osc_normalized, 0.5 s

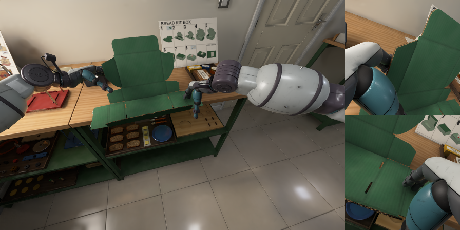R 686 -220 876, 0 18 -98, 100 0 0, 119, tips 21 -13 152, 30 127 154, 5 131 155. L 822 133 974, -15 -87 -47, -99 13 9, 119, tips 21 13 152, 30 -129 154, 6 -129 155. Base. Camera 231 -18 1321, 67 -16 -73, -23 -97 0

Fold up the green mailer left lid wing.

[-0.029, 0.459, 0.085, -0.101, 0.032, 0.092, -1.00, 0.000, 0.000, 0.000, 0.000, 0.000, 0.000, 0.006, 0.002, -0.004, 0.004, 0.225, -0.218, 0.159, -0.098, 0.098, -0.70, 0.000, -0.054, 0.011, -0.004, 0.040, 0.009, 0.000, 0.022, 0.000, -0.001, -0.002, -0.001]
